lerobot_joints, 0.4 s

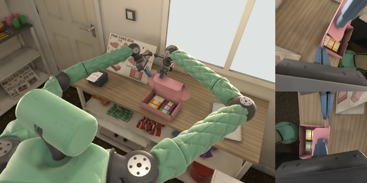R joints 89 55 -88 96 98 -79 -39, 836 -317 221, 6 26 -96, 98 -19 1, 0. L joints 80 6 -78 64 104 -74 -48, 887 -239 182, -18 -53 -83, -97 22 8, 2. Torso joints 720. Base. Camera -230 -281 1136, 70 8 -71, 10 -99 -1
{"right_j1.pos": 89.4, "right_j2.pos": 55.2, "right_j3.pos": -88.0, "right_j4.pos": 96.1, "right_j5.pos": 98.5, "right_j6.pos": -78.7, "right_j7.pos": -39.1, "right_grip.pos": 0, "left_j1.pos": 79.7, "left_j2.pos": 6.5, "left_j3.pos": -78.2, "left_j4.pos": 63.9, "left_j5.pos": 103.6, "left_j6.pos": -74.3, "left_j7.pos": -48.3, "left_grip.pos": 2, "t1.pos": 719.8, "forward.pos": 0.0, "left.pos": 0.0, "turn_left.pos": 0.0}

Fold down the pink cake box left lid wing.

{"right_j1.pos": 88.7, "right_j2.pos": 55.3, "right_j3.pos": -88.2, "right_j4.pos": 95.5, "right_j5.pos": 98.3, "right_j6.pos": -78.9, "right_j7.pos": -39.9, "right_grip.pos": 0, "left_j1.pos": 79.6, "left_j2.pos": 6.6, "left_j3.pos": -78.1, "left_j4.pos": 63.8, "left_j5.pos": 103.6, "left_j6.pos": -74.1, "left_j7.pos": -47.8, "left_grip.pos": 0, "t1.pos": 719.0, "forward.pos": -0.1, "left.pos": 0.0, "turn_left.pos": 0.0}
